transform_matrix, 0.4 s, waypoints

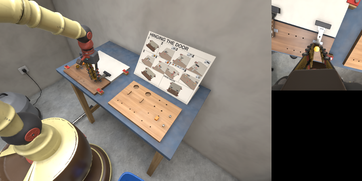R 459 97 52, 0 0 -100, 32 -95 0, 22. Base. Camera 127 -486 642, 52 40 -76, 63 -78 2
matrix: 0.947 0.322 0.003 0.459 0.322 -0.947 -0.002 0.097 0.003 0.003 -1.000 0.052; gripper: 0.022
base: 0.000 0.000 0.000

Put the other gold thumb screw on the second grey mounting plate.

matrix: 0.948 0.319 0.001 0.460 0.319 -0.948 -0.001 0.097 0.000 0.002 -1.000 0.044; gripper: 0.000
